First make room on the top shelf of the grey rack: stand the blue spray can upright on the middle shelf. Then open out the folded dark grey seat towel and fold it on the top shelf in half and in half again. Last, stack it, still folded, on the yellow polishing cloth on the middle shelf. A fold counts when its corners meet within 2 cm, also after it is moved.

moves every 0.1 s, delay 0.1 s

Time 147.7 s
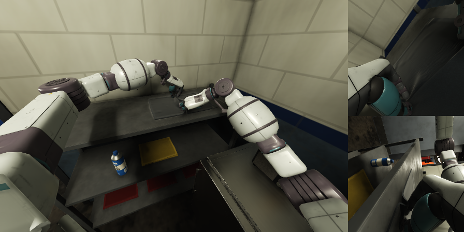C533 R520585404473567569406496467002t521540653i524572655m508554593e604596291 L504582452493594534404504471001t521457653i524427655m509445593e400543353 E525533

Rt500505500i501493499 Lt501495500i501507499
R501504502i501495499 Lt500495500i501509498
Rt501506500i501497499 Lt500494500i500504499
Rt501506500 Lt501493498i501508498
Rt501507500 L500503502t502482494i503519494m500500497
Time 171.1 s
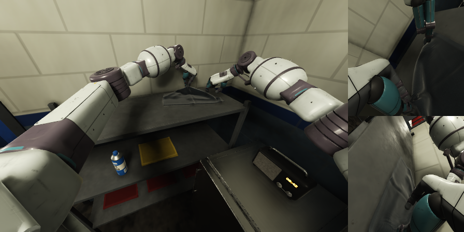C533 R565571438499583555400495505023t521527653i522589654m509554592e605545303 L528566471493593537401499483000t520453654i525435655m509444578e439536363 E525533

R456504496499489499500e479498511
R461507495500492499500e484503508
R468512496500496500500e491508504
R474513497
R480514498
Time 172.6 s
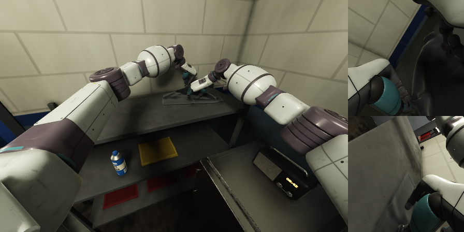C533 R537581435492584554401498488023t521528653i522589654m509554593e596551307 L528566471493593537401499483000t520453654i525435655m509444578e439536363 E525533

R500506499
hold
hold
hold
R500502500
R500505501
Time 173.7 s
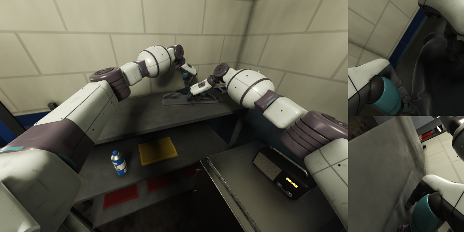C533 R537585435492584554401498489022t520529653i522589654m509554592e596554307 L528566471493593537401499483000t520453654i525435655m509444578e439536363 E525533

Rt502505499m500500496
Rt501501500i500500501m500500496
Rt501499501m500500496
Rm500501498
Rt501500500m500501501
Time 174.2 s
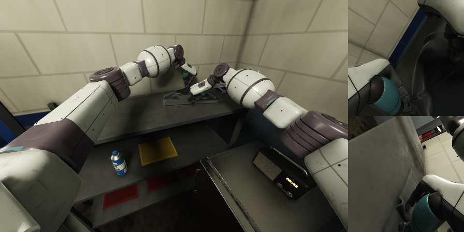C533 R537585435492584554401498488013t520534652i523583654m509554586e596554307 L528566471493593537401499483000t520453654i525435655m509444578e439536363 E525533

Rm500501503
Rt502506499i501494499m500500503
Rt502516496i502485496m499500500
Rt503525493i504476493m500500497
Rt503522493i504479493m500500496
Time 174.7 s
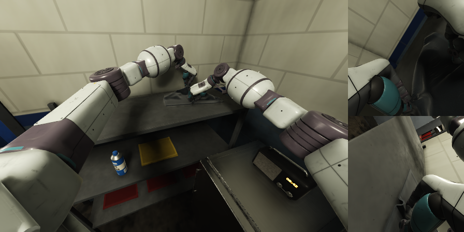C533 R537585435492584554401498488000t521544650i524574652m508554587e596554307 L528566471493593537401499483000t520453654i525435655m509444578e439536363 E525533

Rt502515495i502485495m501500496
Rt502516494i502485494m500500496
Rt502517494i503484494m500500496
Ri503483494m500501497
Rt502517494i503482493m500501498
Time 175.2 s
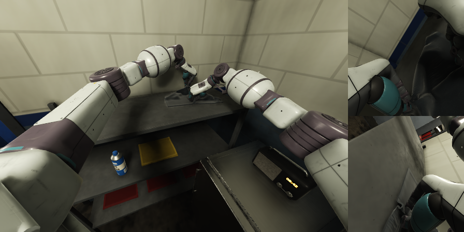C533 R537585435492584554401498489000t522549650i525570652m509555580e596554307 L528566471493593537401499483000t520453654i525435655m509444578e439536363 E525533

R500496500t502518494i503481493
R499487499t502519493i503481492
R499478497i504480492
R498472496t503520493i504479492
R499472496
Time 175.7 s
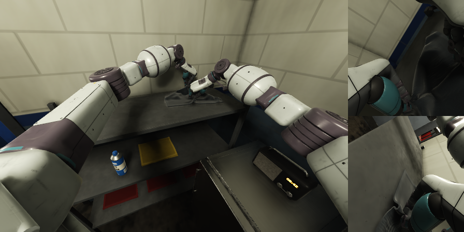C533 R536579434492584554401498489000t522550651i525570653m509555579e597551307 L528566471493593537401499483000t520453654i525435655m509444578e439536362 E525533

R498476497t502520492
R499486498t502521491i503478490e501489500
hold
Ri500478490
R500500500i496479491
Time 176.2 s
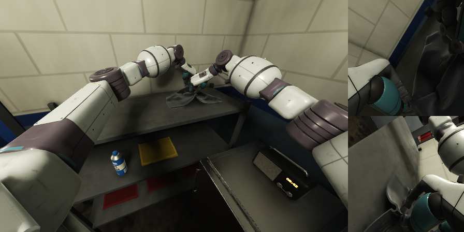C533 R536570433492584554401498489000t524550651i533569653m509555579e597545307 L528566471493593537401499483000t520453654i525435655m509444578e439536363 E525533

hold
hold
Rt505521492i504478491
hold
R500501500
Rt505522491i504477490
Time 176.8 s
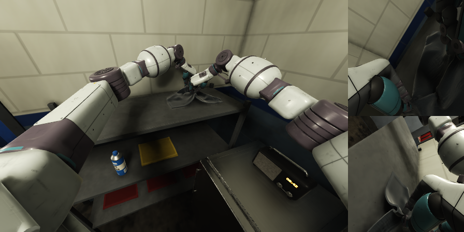C533 R536570433492584554401498488000t519550651i525569654m509555579e597545307 L528566471493593537401499483000t520453654i525435655m509444578e439536363 E525533

hold
hold
Rt502523491
hold
hold
R496493496 L495491497
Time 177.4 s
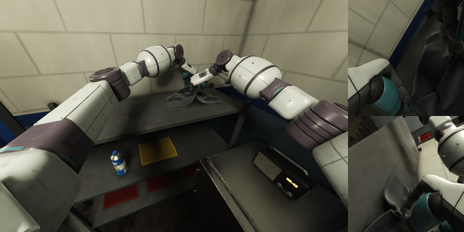C533 R536570432492584554401498488000t523550652i531568654m509555579e597546307 L528566471493593537401499483000t520453654i525435655m509444578e439536363 E525533

R491484492 L489480494
R486475488 L483470492
R484473485 L480469490
R483474485 L479471489
R483475486e503485498 L479471489499500500500e480486495
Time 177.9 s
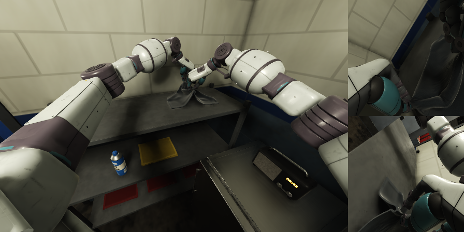C533 R531561428492584554401498489000t523550652i531569654m509555579e599542306 L522555468493592537401499483000t520453654i525435655m509444578e433532362 E525533

R481475485499499501500e504486497 L477472489498498501500e480484494
R480472482499498503500e504489497 L474473488498496503500e482483493
R477472478499497505500e504493497 L472474485498494505500
R476471477500497505500 L469473484497493506500
R475473476500497506500 L469475483497493507500
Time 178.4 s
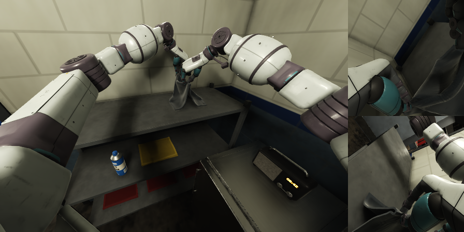C533 R520547419488584553401494486000t523550652i531569654m509555579e601535304 L509541461488593535403495478000t520453654i525435655m509444578e422524358 E525533

R474474477499497506500 L468478484497493507500
R474475477499496506500 L468478485497492507500
R474474478499496505500e499493499 L468478485497492506500
R475475478499497505500e499492499 L469478484497493506500
R476475478499497505500e499493499 L471479484497494506500
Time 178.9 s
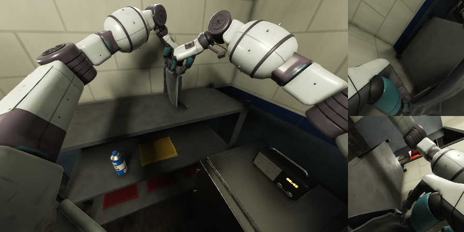C533 R506533407477583552403485481000t523550652i531569654m509555579e602533303 L491529452473592528408483465000t520453654i525435655m509444578e413516354 E525533

R482482483500498504500 L478484488497495505500
R488488490500498503500 L486490493498497504500
R495495496 L494496498499498502500
hold
Ri498477489
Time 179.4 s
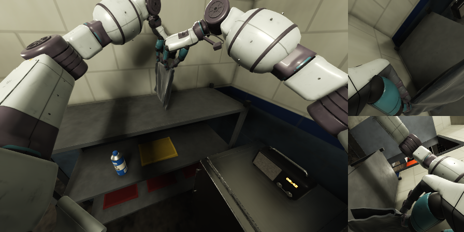C533 R497524399470581550405479478000t523550652i531569654m509555579e601531304 L480521447465591523412476459000t520453654i525435655m509444578e409512352 E525533

hold
L500498499
hold
R501500500
L500501500
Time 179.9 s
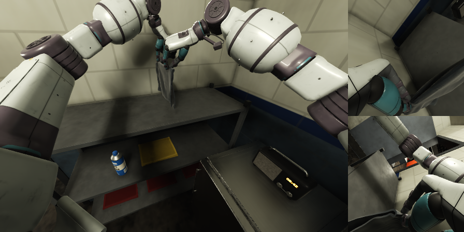C533 R497524399470581550405479478000t521551652i528569654m509555579e601531304 L480521447464591522412476459000t520453654i525435655m509444578e409512352 E525533

hold
hold
hold
hold
hold
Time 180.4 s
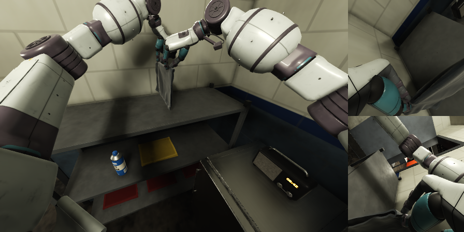C533 R497524399470581550405479478000t521551652i528569654m509555579e601531304 L480521447464591522412475459000t520453654i525435655m509444578e409512351 E525533

hold
hold
hold
hold
hold
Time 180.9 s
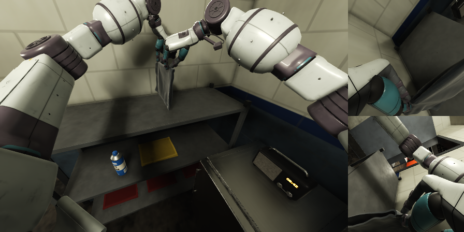C533 R497524399470581550405479478000t521551652i528569654m509555579e601531304 L480521447464591522412475459000t520453654i525435655m509444578e409512351 E525533

hold
hold
hold
hold
hold
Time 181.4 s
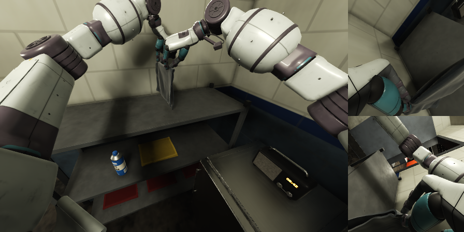C533 R497524399470581550405479478000t521551652i528569654m509555579e601531304 L480521447464591522412475459000t520453654i525435655m509444578e409512351 E525533

hold
hold
hold
hold
hold
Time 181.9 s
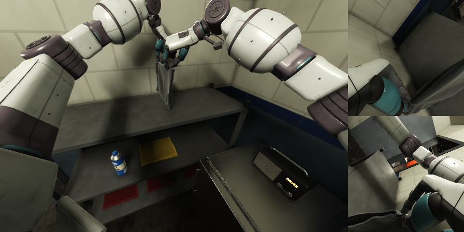C533 R497524399470581550405479478000t521551652i528569654m509555579e601531304 L480521447464591522412475459000t520453654i525435655m509444578e409512351 E525533

hold
hold
hold
hold
hold
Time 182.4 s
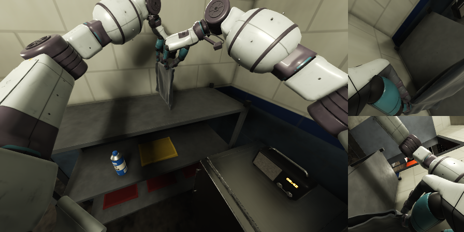C533 R497524399470581550405479478000t521551652i528569654m509555579e601531304 L480521447464591522412475459000t520453654i525435655m509444578e409512351 E525533

hold
hold
hold
hold
hold
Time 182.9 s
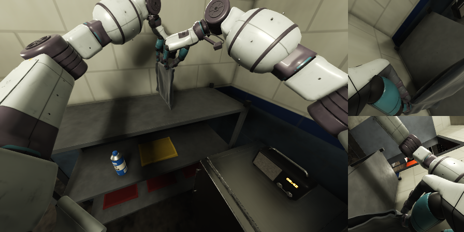C533 R497524399470581550405479478000t521551652i528569654m509555579e601531304 L480521447464591522412475459000t520453654i525435655m509444578e409512351 E525533

hold
hold
hold
hold
hold
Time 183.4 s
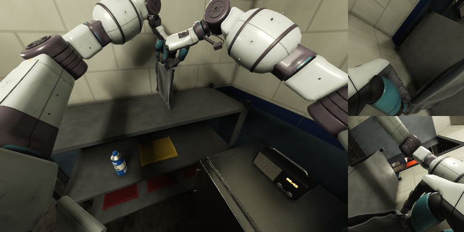C533 R497524399470581550405479478000t521551652i528569654m509555579e601531304 L480521447464591522412475459000t520453654i525435655m509444578e409512351 E525533

hold
hold
hold
R509500502500501500500 L509500503501500499500e504497500
R519500506 L519500506502501497500
R531499510500502499500 L531499510503502496500
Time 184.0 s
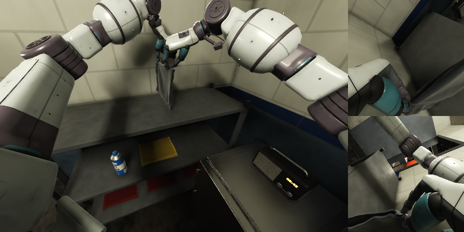C533 R498524400471581551405479478000t521551652i528569654m509555579e602531303 L481521447465591523412476459000t520453654i525435655m509444578e410512351 E525533

R539500514500503498500 L539501513503502495500
R545499516500503498500e512495493 L543501515504502494500
R545499516500503498500e511494493 L544500515505503493500
R544499515500504497500e509495493 L544500514505503493500
R544499515500504497500e507496494 L543499514505502493500
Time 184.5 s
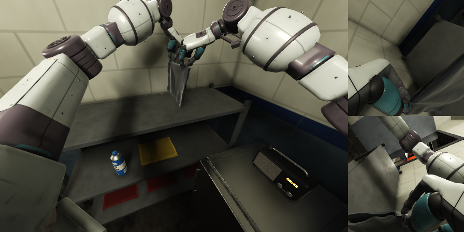C533 R518524406475582552403482482000t521551652i528569654m509555579e606530300 L501522454475592529409487461000t520453654i525435655m509444578e421512355 E525533

R544499515500503498500e506495495 L543500514505502493500
R545500515500503498500 L544502515505503493500
R545501516500504497500 L545502516505503493500
R544500516500504497500 L544500515505503493500e530502504
R540499515500503498500 L540501513505502493500e527502503
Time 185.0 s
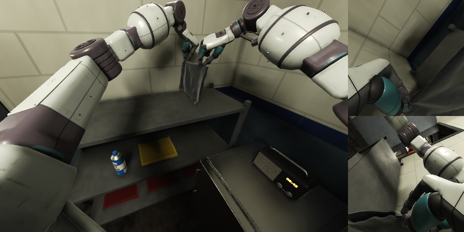C533 R542524414482583553402485488000t521551652i528569654m509555579e610528298 L525521462488592537406501465000t520453654i525435655m509444578e438514359 E525533

R535498512500503498500 L534500511504502494500
R525499508 L525499508503502496500
R516500505501502498500 L516500505503501497500
R507501503 L507501503
hold
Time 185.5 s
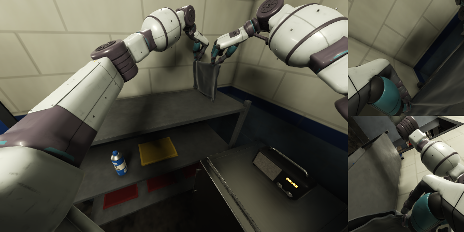C533 R559524420486583554401488492000t521551652i528569654m509555579e609526298 L542522467497591542406511468000t520453654i525435655m509444578e451515360 E525533

hold
hold
L500500499
R501500500
hold
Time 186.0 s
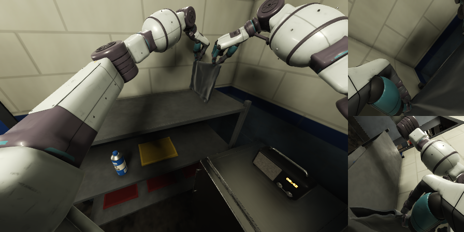C533 R560524420487583554401489493000t521551652i528569654m509555579e609526298 L543522468498590543406512469000t520453654i525435655m509444578e451516360 E525533

hold
hold
hold
hold
hold
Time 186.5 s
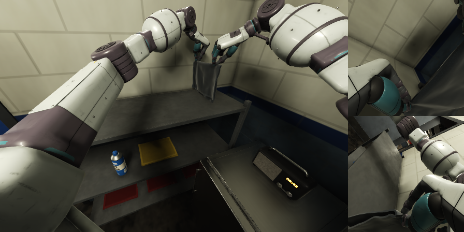C533 R560524420487583554401489493000t521551652i528569654m509555579e609526298 L543522468498590543406512469000t520453654i525435655m509444578e451516360 E525533

hold
hold
hold
hold
hold
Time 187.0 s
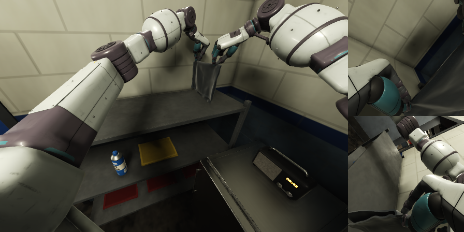C533 R560524420487583554401489493000t521551652i528569654m509555579e609526298 L543522468498590543406512468000t520453654i525435655m509444578e451516360 E525533

hold
hold
R491506497 L491506497
R482513493 L481513493
R471520490e511514496 L469520491
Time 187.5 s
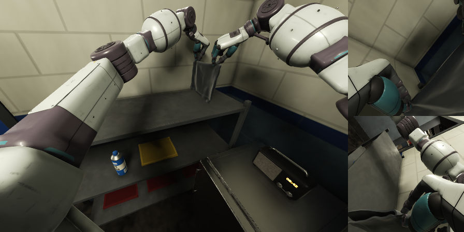C533 R558524420487583554401489493000t521551652i528569654m509555579e609526298 L542522467498590543406512469000t520453654i525435655m509444578e448516360 E525533

R463522487e511514495 L463522488
R460525485e509516496 L459524485
R461527484e507517498 L459526484
R461528485e504517499 L460527485
R462529486e502516500 L461528486
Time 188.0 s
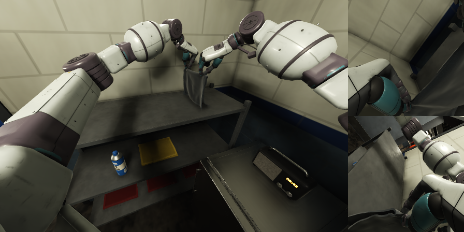C533 R541537414487583554401489493000t521551652i528569654m509555579e615534296 L524535461497590543406513468000t520453654i525435655m509444578e423525359 E525533

R464531487e501517501 L462531487
R466534487e501518501 L464535487
R466536487e500518502 L465537487
R468535487e498517502 L467535488e463514484
R468536488e497517502 L467536488
